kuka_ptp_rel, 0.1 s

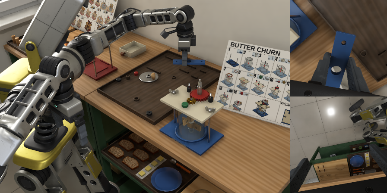R joints 116 57 -70 131 -49 110 -162, 250 -198 331, 0 0 -100, -91 41 0, 110. L joints 98 76 -82 94 93 -105 30, 409 442 228, -1 1 -100, -21 98 1, 30. Torso joints 443. Base. Camera 756 -806 970, -33 75 -58, 93 35 -7

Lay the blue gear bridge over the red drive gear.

L: PTP_REL {A1 0.73, A2 -1.76, A3 0.66, A4 0.32, A5 0.64, A6 -1.17, A7 -1.35}
L: GRIP(21.7)
